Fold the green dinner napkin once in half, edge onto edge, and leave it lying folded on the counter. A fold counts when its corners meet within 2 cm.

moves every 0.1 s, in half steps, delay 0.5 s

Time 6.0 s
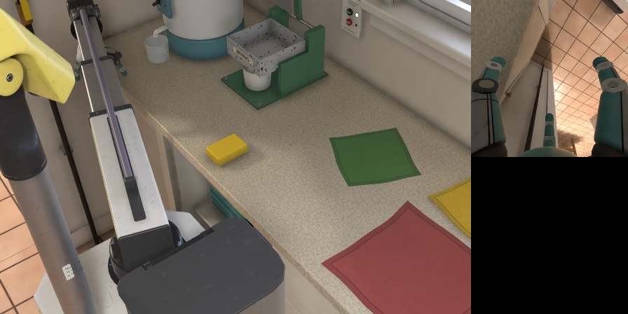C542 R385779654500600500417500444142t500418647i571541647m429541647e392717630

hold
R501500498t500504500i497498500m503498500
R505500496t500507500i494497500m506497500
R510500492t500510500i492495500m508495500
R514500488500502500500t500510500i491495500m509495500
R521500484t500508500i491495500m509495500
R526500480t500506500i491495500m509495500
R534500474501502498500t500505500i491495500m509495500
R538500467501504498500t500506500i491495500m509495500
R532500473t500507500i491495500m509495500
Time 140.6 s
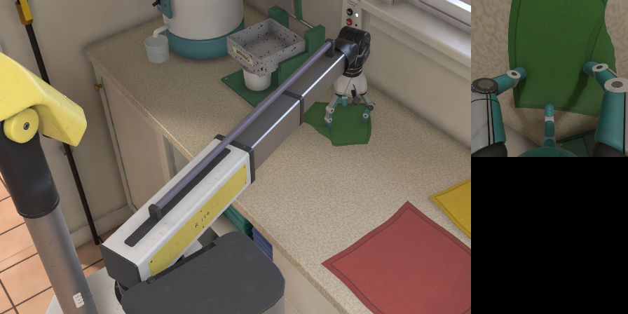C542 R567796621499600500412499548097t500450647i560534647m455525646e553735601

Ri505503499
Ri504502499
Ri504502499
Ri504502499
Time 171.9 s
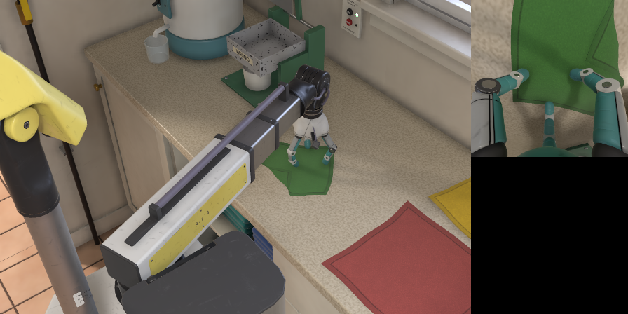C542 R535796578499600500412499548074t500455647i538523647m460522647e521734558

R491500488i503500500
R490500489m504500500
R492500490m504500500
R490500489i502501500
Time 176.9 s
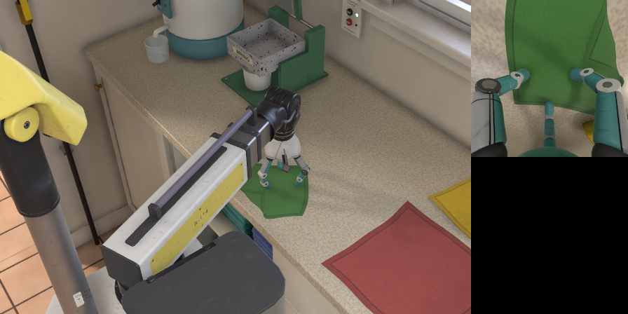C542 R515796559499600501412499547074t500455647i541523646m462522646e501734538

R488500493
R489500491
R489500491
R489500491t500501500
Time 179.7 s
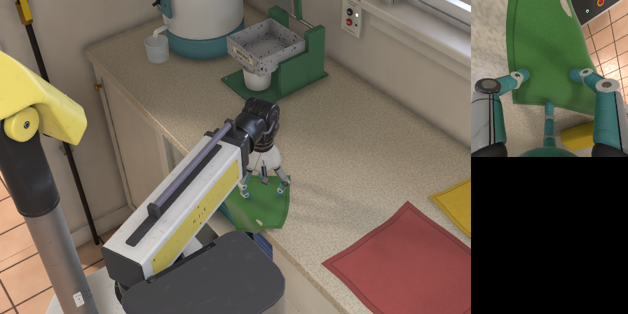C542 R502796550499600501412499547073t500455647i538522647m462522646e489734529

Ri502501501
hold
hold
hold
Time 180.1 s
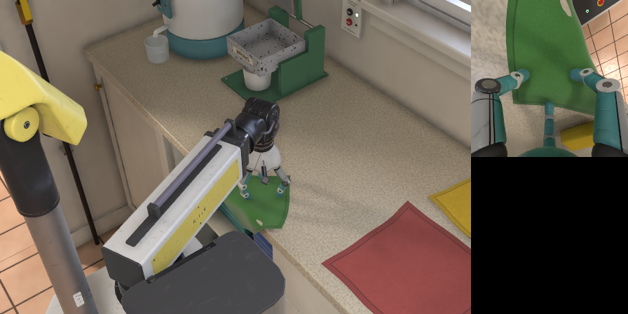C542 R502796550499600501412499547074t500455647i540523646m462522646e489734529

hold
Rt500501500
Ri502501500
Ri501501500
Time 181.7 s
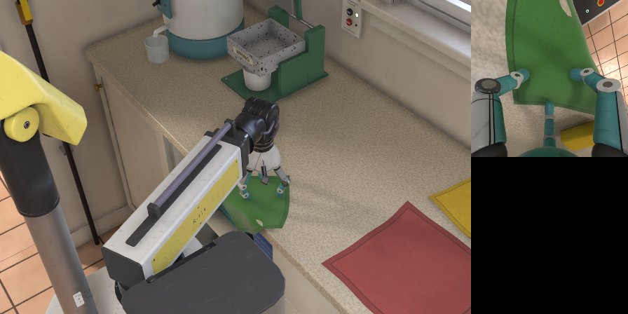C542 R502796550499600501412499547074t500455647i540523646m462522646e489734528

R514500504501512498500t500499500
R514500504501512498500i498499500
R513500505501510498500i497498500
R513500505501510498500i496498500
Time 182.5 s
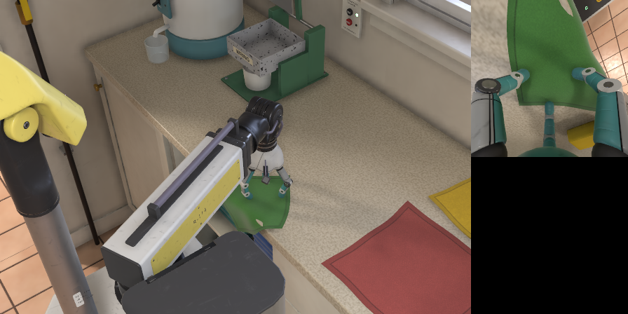C542 R504796550499600501416499554076t500455646i542525647m462522646e491734529

R512500503500512500500i500500501
R511500504500510500500i502501500
R511500504500510500500i502501500
R511500504500510500500
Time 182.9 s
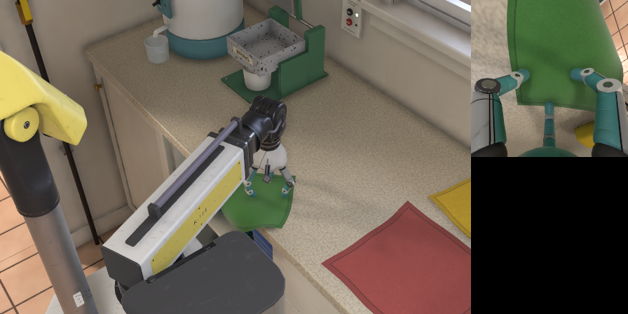C542 R507796551499600501419499559073t500455646i539523646m462522646e493734530

R510500503501512498500
R511500504501512498500
R511500504500510500500
R512500503500510500500
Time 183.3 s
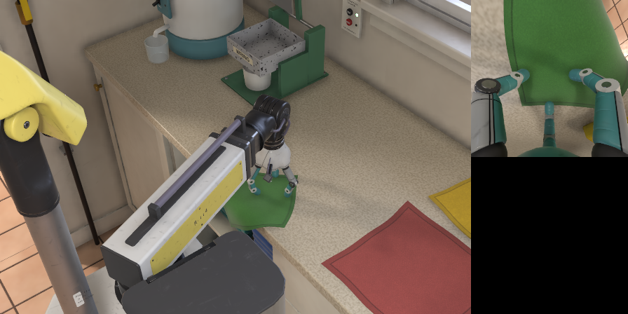C542 R509796552499600501424499565073t500455646i538522647m462522646e495734531

R511500502500510500500
R511500502500512500500i499500500
R512500503500512500500
R512500503500512500500
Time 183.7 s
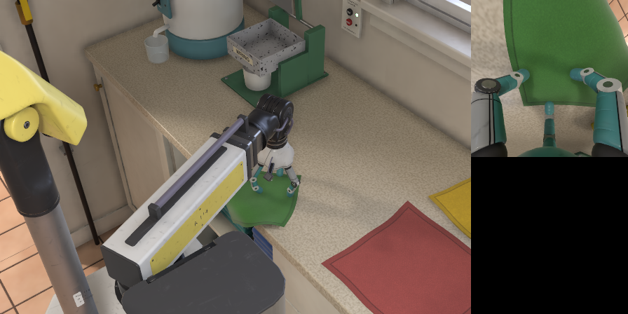C542 R511796553500600501430499571074t500455646i540522646m462522646e497734531

R512500503500512500500i498500501
R512500503500512500500
R512500503500512500500
R511500504501510498500
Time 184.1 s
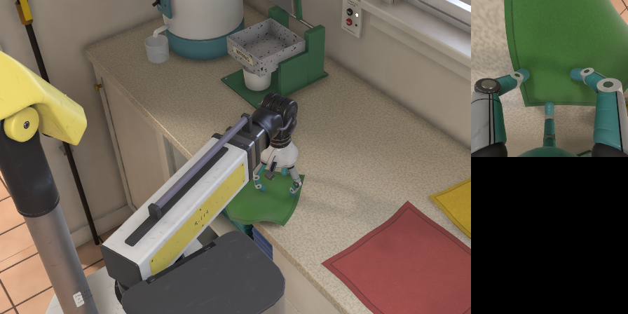C542 R514796553500600501435499576074t500455646i540523646m462522646e499734532

R507500504i497499500
R503500502i496499500
hold
R502500501498500499500i496499500
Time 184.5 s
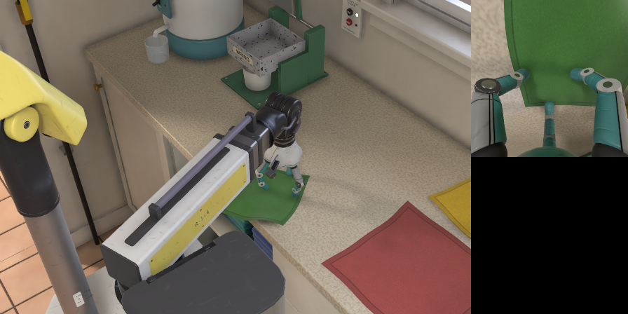C542 R516796554500600501443499582074t500455646i540523647m462522646e502734533

Ri496499500
hold
R500500500501500498500
hold
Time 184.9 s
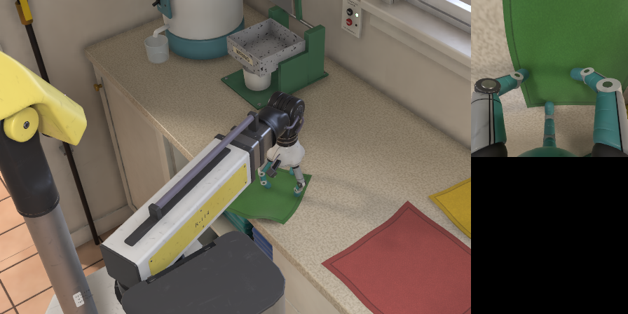C542 R517796554500600502446498584074t500455646i540523647m462522646e503734533

hold
hold
R502500501500500500500
Ri498499500
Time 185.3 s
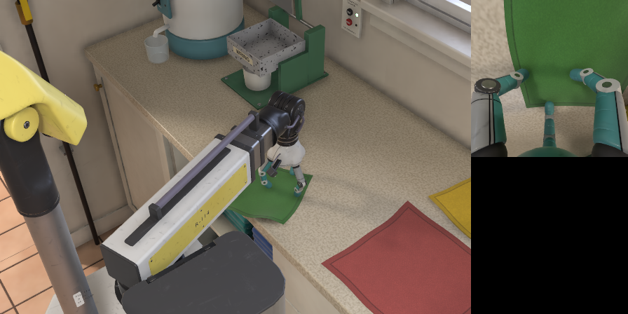C542 R518796554499600501446499584073t500455646i539523647m462522646e503734534

hold
hold
hold
R499500497500506500500i499499499
R500500496500512500500
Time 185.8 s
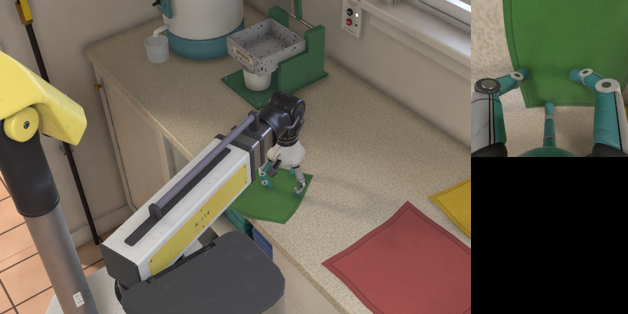C542 R518796554499600501446499584073t500455646i538523647m462522646e503734534

R500500496500518500500i500499499
R500500496501518498500i502501500
R500500493501518498500
R500500493502516501500i502501501
R501500494502518501500
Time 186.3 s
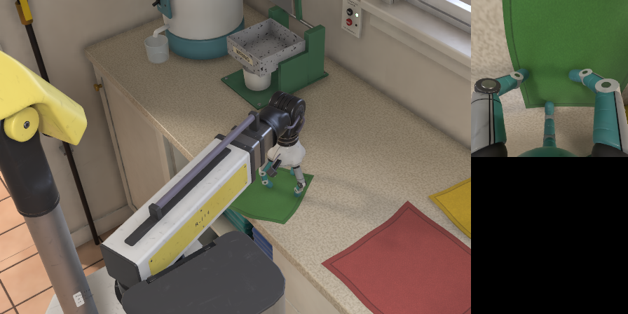C542 R518796554499600501448499586072t500455646i537522646m462522646e503734534

R503500495500516500500
R500500496500510500500
Rt500500501
R500500500
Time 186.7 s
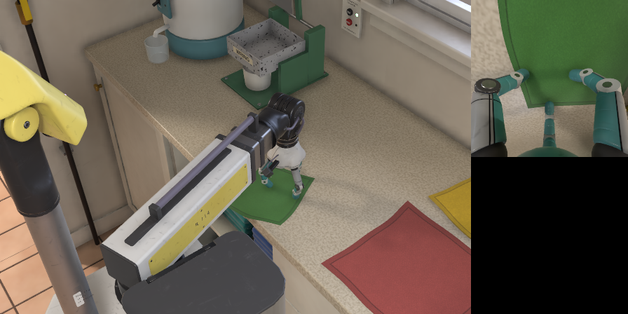C542 R518796553500600502460498592073t500455646i538522646m462522646e503734532

hold
hold
Rt500499500i499499500
hold
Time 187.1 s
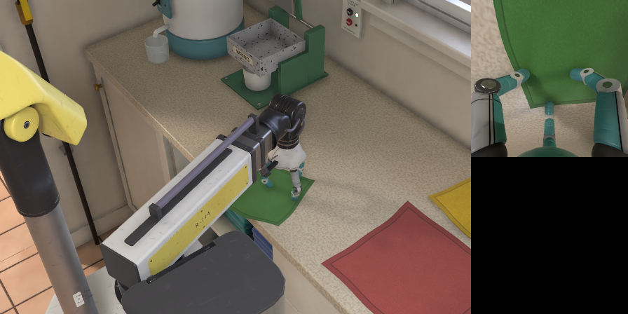C542 R518796552500600502467498595073t500455646i540523647m462522646e503734531

R500496500
R500488500t500499500e501488498
R500480500i499500500e500480500
R500482500e500482500
hold
Ri501500500
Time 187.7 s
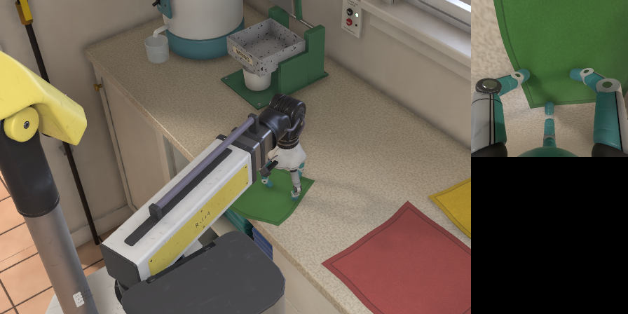C542 R518796552500600501467499595073t500455647i539523647m462522646e503734531

hold
hold
Rt500483500i491495501m486509500
Rt500489501i492496501m487508500
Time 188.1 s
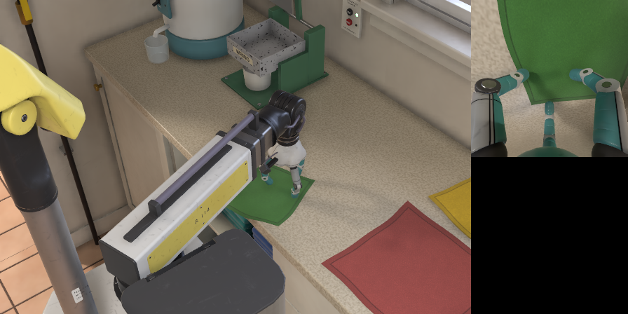C542 R518793552500600502467498595073t500455647i539522647m462522646e503731531

Rt500491501i492495501m489506500
Rt500495501i491495500m493504500
Rt500494501i491495500m495503501
Rt500494501i490495499m495503501
Rt500494501i492495499m496502501
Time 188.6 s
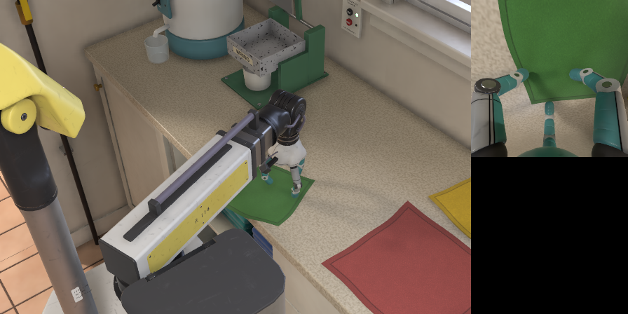C542 R518793552500600502467498595077t500451647i538521647m459524647e503731531

Rt500494500m495503500
Rt500493499m495503500
Rt500492499m495503500
Ri499500500m495503500
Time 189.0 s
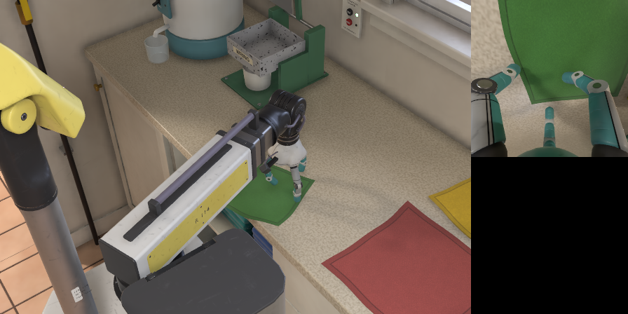C542 R518793552500600502467498595086t500439648i527515648m446531647e503731531

Rt500494500m495503500
Rt500494499m495503499
R499500502t500493499m495503499
R497500505499502497500t500492498m495503499
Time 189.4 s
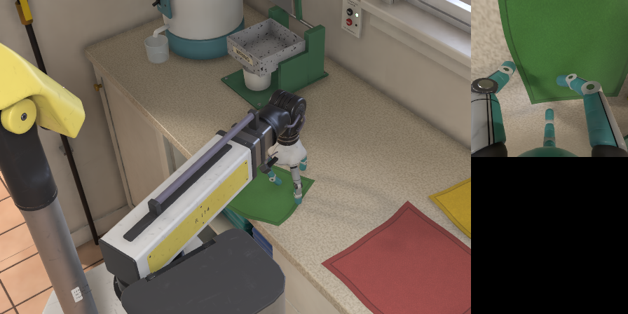C542 R518793552500600502467498595090t500431649i519511647m440535648e503731531

R492500509497502493500t500492497m495503499
R486500515495502488500
R477498523495504485500
R468498527495504481500
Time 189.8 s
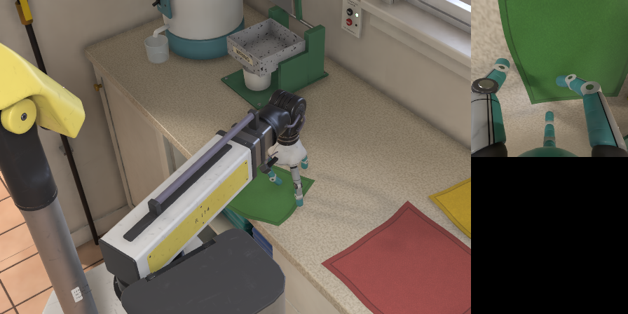C542 R518793552500600502467498595101t500422648i518511647m434538647e503731531

R459494529494506475500t500501500
R450490529491506472500
R445484523491506469500
R442480515491506469500
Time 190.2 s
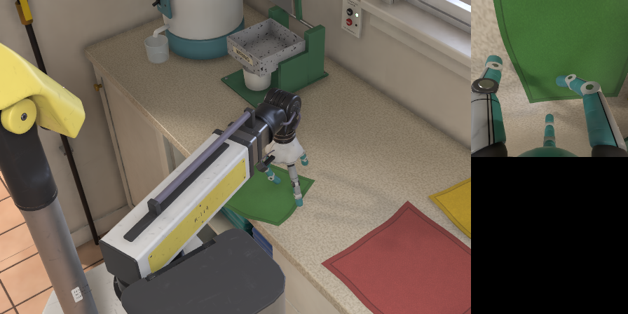C542 R517793554504600500468501595112t500413645i518511647m427542646e500731533

R439476505491508469500
R439472501491508469500
R436468495491508469500
R433466488489506468500
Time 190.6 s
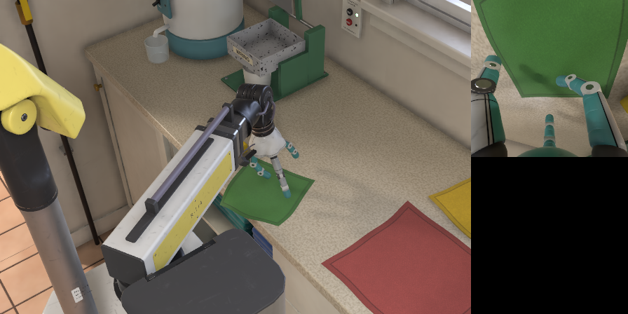C542 R509792559520598495473511596112t500413645i518511647m427542646e486731540

R429464483489506468500
R427460478491508469500
R430458473491508472500
R434460470490506473500
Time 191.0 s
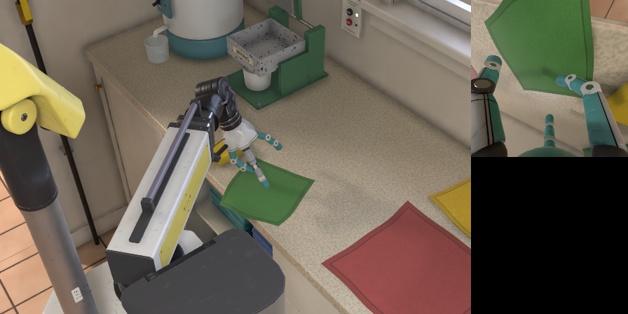C542 R498787561541590487482523596112t500413645i518511647m427542646e466731545

R441466470492504479500
R451472473494504483500
R464478479495504488500
R477484488496504491500
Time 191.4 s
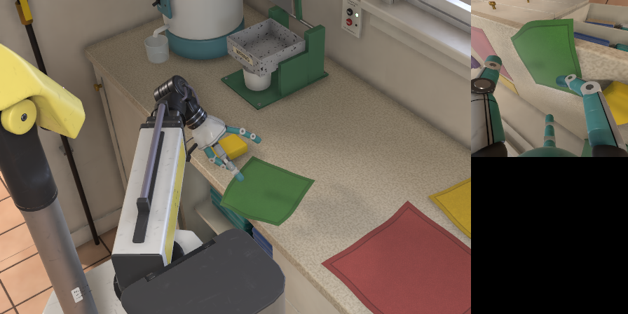C542 R484779558560577478493532594112t500413645i518511647m427542646e446732546

R487490495
hold
hold
hold
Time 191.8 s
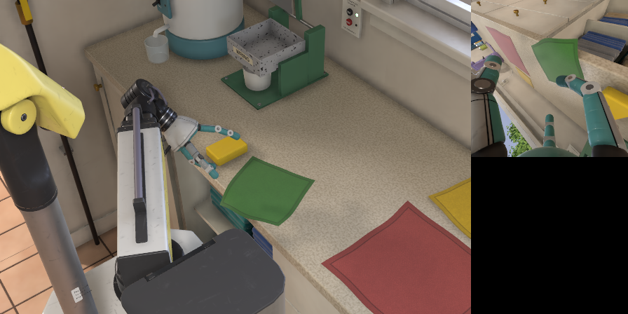C542 R472772551571565472502538593112t500413645i518511647m427542646e432731544

R500504500
R500514500e501514498
R500530500e500530500
R500546500e501544498
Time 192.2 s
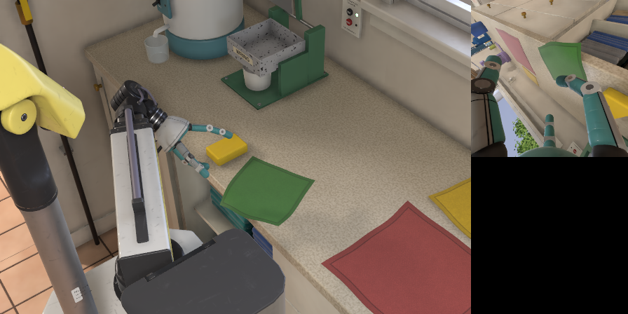C542 R469769550573561470505539592112t500413645i518511647m427542646e428731543

R500558500e504548498
R500560500e504548498
R500558500e502548497
R500554500e501548498
R500554500e501548498
